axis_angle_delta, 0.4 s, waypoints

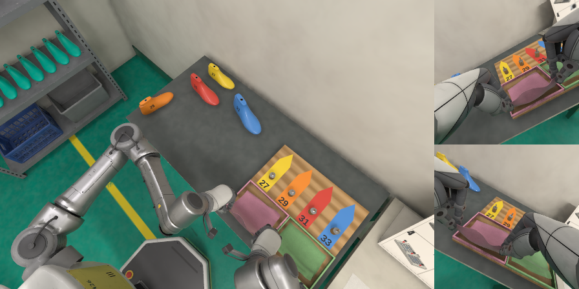R 517 -223 144, -4 18 -98, 99 -9 -5, 0, tips 17 43 136, 19 56 136, 7 49 68, -11 47 60. L 527 -89 143, -7 -16 -98, -99 9 5, 0, tips 17 -43 135, 18 -56 136, 7 -48 68, -11 -47 60. Base. Camera 446 -186 978, 26 31 -91, 64 -76 -7

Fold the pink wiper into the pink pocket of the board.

right position: 1.5 -0.2 1.6; rotation: 0.20 -0.98 0.05 0.2; thumb: 0.3 2.6 -1.0; index: 0.3 -2.3 -1.0; middle: 0.0 0.0 0.0; ring: 0.0 0.0 0.0
left position: 1.6 -0.1 1.6; rotation: 0.21 -0.97 -0.10 0.2; thumb: 0.3 -2.5 -1.0; index: 0.4 2.2 -1.0; middle: 0.0 0.0 0.0; ring: 0.0 0.0 0.0
base: 0.0 0.0 0.0
